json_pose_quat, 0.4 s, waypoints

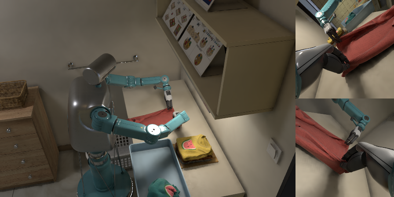R 586 -38 66, 2 20 -98, 7 98 20, 0, tips 16 43 123, 21 58 125, 4 56 124. L 587 162 49, 1 -19 -98, -8 98 -19, 0, tips 16 -44 123, 22 -57 125, 5 -55 123. Base. Camera 150 -1435 1378, 14 79 -60, 98 -19 -3
{"right": {"position": [0.586, -0.038, 0.066], "rotation": [0.005, 0.035, 0.994, 0.100], "gripper": 0.000, "thumb": [0.016, 0.043, 0.123], "index": [0.021, 0.058, 0.125], "middle": [0.004, 0.056, 0.124]}, "left": {"position": [0.587, 0.162, 0.049], "rotation": [0.000, 0.040, -0.994, 0.098], "gripper": 0.000, "thumb": [0.016, -0.044, 0.123], "index": [0.022, -0.057, 0.125], "middle": [0.005, -0.055, 0.123]}, "base": [0.000, 0.000, 0.000]}

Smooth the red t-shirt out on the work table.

{"right": {"position": [0.588, -0.011, 0.065], "rotation": [0.006, 0.030, 0.992, 0.126], "thumb": [0.017, 0.055, 0.118], "index": [0.020, 0.048, 0.122], "middle": [0.005, 0.054, 0.123]}, "left": {"position": [0.586, 0.147, 0.047], "rotation": [-0.002, 0.040, -0.992, 0.123], "thumb": [0.017, -0.053, 0.119], "index": [0.020, -0.048, 0.122], "middle": [0.005, -0.053, 0.122]}}
